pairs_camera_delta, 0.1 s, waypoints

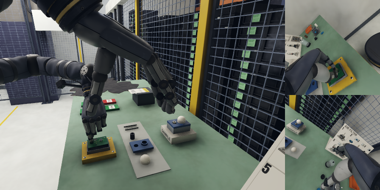R -22 16 266, 0 94 34, 97 -8 23, 96, tips 15 -12 123, 21 106 124, 4 106 125, -13 107 122, -28 104 102. L -175 143 563, 0 94 34, -25 -33 91, 2, tips 15 -35 125, 16 -59 126, 7 -45 64, -10 -41 58, -21 -41 53. Camera 390, 0 -94 -34

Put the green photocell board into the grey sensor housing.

R: position x=+0 y=+0 z=+0 | L: position x=+0 y=+1 z=+1 rotation rx=-0.3 ry=+3.2 rz=+0.6 grip=-2 thumb thumb_x=+1 thumb_y=-8 thumb_z=-2 index index_x=+1 index_y=+8 index_z=-2 middle middle_x=+0 middle_y=+0 middle_z=+0 ring ring_x=+0 ring_y=+0 ring_z=+0 little little_x=+1 little_y=+1 little_z=+1
